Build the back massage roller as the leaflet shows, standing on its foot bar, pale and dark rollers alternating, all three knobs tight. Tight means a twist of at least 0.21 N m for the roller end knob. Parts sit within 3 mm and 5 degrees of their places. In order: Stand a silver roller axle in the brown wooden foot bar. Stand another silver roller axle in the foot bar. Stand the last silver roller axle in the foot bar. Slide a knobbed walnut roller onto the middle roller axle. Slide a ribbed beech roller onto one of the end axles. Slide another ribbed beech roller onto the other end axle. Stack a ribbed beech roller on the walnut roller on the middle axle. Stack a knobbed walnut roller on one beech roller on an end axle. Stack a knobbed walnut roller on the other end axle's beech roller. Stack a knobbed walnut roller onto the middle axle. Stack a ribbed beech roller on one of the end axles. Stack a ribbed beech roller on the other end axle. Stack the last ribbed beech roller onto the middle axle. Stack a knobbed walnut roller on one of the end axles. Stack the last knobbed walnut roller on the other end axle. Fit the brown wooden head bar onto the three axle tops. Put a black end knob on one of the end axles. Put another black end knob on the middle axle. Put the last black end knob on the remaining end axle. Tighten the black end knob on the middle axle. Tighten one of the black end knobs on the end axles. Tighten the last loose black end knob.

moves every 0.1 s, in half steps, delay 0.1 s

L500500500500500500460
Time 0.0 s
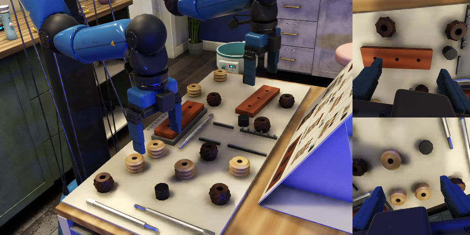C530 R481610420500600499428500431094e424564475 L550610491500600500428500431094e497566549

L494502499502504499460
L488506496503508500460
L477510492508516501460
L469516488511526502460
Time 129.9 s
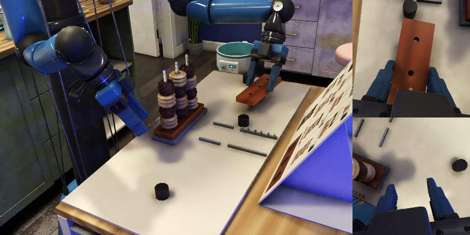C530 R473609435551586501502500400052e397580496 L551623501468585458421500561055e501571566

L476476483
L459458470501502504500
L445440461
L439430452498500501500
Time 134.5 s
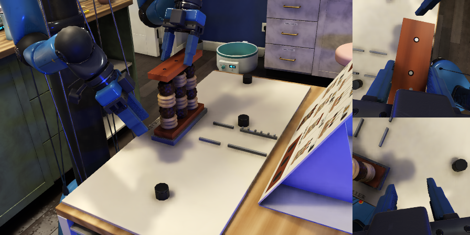C530 R473609435551586501502500400052e397580496 L492589475474585454414500551055e475578563

L500514503
L500516500
L500512500
L500508500500500500515
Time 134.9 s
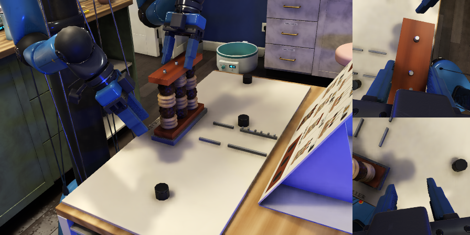C530 R473609435551586501502500400052e397580496 L492591475473585454414500551055e475579565

hold
hold
hold
hold
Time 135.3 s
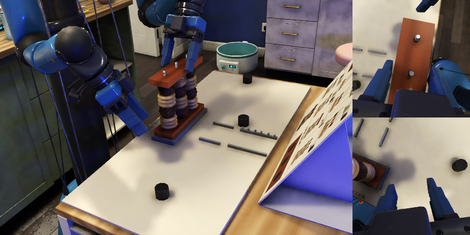C530 R473609435551586501502500400052e397580496 L492592475473585454414500551068e474579565

hold
L500498503
L501488504
L505474504500500500477
L518464502500496500500
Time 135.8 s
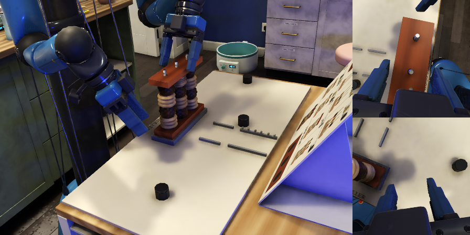C530 R473609435551586501502500400052e397580496 L492592476473585454414500551070e475579565

L536464499501490502500
L562474490501482502500
L584490484503474500500
L593512475502468499500
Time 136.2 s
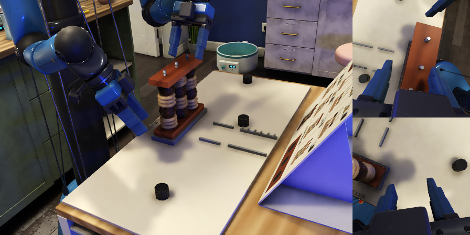C530 R473609435551586501502500400052e397580496 L501584475476585453410499544055e479577561

L590534471500466497500
L575562474502468496500
L559584480502470496500
L546598492503472498500
